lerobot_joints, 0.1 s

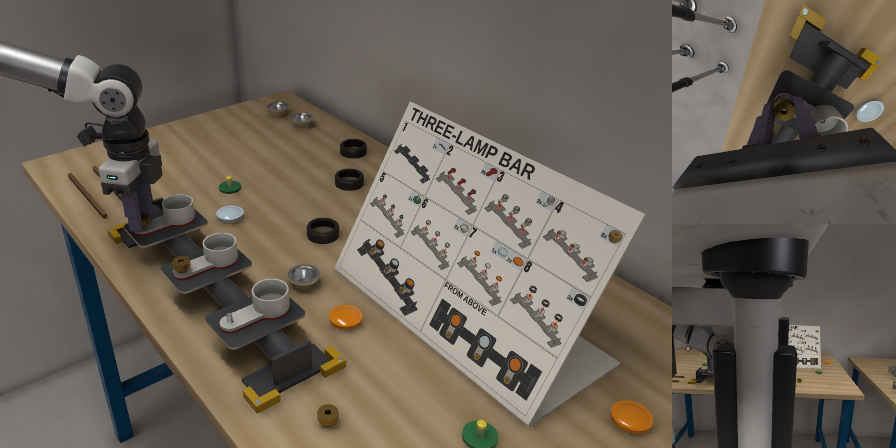R joints -93 109 101 129 81 70 -161, 563 189 83, 0 -1 -100, 78 63 -1, 28. Torso joints 684. Base. Camera 233 -810 711, 50 68 -54, 80 -59 -1
{"j1.pos": -93.1, "j2.pos": 108.9, "j3.pos": 100.9, "j4.pos": 128.8, "j5.pos": 80.9, "j6.pos": 69.5, "j7.pos": -161.1, "grip.pos": 26, "t1.pos": 683.9, "forward.pos": 0.0, "left.pos": 0.0, "turn_left.pos": 0.0}

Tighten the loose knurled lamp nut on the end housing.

{"j1.pos": -93.1, "j2.pos": 109.0, "j3.pos": 100.9, "j4.pos": 128.9, "j5.pos": 81.0, "j6.pos": 69.5, "j7.pos": -161.2, "grip.pos": 0, "t1.pos": 683.9, "forward.pos": -0.1, "left.pos": -0.1, "turn_left.pos": 0.0}
